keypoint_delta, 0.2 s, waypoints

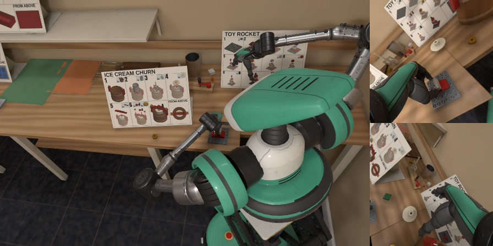R 156 802 868, 0 100 0, -50 0 87, 96, tips 15 -12 123, 21 106 124, 4 106 125, -13 107 122, -28 104 102. L 31 1022 718, 1 100 0, -21 0 -98, 14, tips 16 -27 124, 15 -66 125, 6 -45 63, -10 -43 56, -22 -42 51. Base. Camera 1076, -10 79 60, 99 12 0

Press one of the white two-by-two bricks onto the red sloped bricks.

R500500500 L502504498500499515497499487t503463484i506535483m500500500r500500500l501501501 B500500500
